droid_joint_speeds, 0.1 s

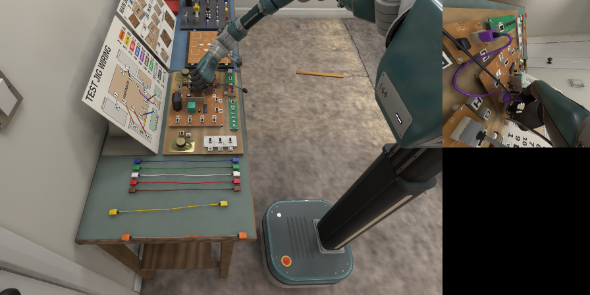R joints 61 68 -111 62 17 45 -7, 538 -428 831, 74 1 -67, 4 100 6, 2, tips 13 36 124, 17 60 125, 7 45 63, -10 42 56, -22 42 51. Torso joints 777. Base. Camera 455 369 1550, -3 -57 -82, -100 3 1

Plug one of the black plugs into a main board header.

[-0.18, -0.05, 0.13, -0.15, 0.19, 0.24, -0.14, 1.00, 0.000, 0.000, 0.000, 0.000, 0.000, 0.000, 0.000, 0.000, 0.000, 0.000, 0.000, 0.000, 0.000, 0.000, 0.000, -0.001, 0.000, 0.000, 0.00]
